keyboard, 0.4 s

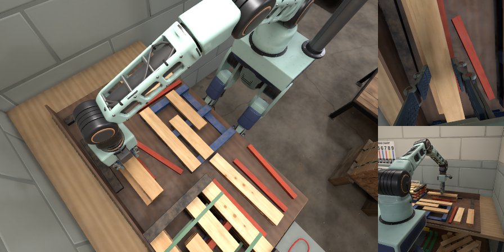R -150 630 163, 1 100 0, 71 -1 70, 44. Base. Camera 1535, 8 91 42, 100 -8 0

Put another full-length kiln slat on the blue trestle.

> d70 r15 w58 x9
